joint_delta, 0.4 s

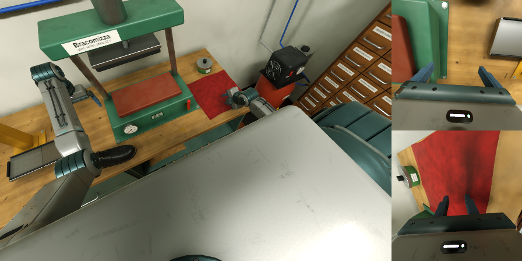R joints -10 36 100 32 -48 -85, 530 -451 890, 65 2 -76, -76 -3 -65, 39. L joints 44 0 63 0 -107 0, 724 239 1002, 0 0 -100, 0 100 0, 110. Torso joints 906. Camera 110 -30 1596, 40 -21 -89, -46 -89 0

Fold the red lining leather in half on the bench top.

R411546551491548562501 L501499498499500500500
